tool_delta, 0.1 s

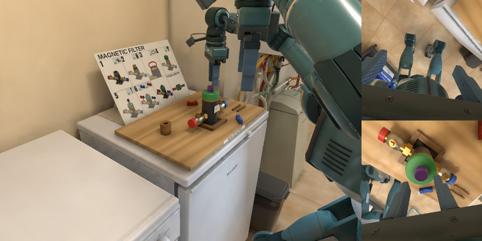R 117 282 881, 0 100 0, -14 0 99, 40. L 125 143 483, 0 100 0, 16 0 99, 110. Base. Camera 474, 0 45 89, 100 0 0

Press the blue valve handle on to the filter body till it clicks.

R477498494500500465500 L500500500 B500500500
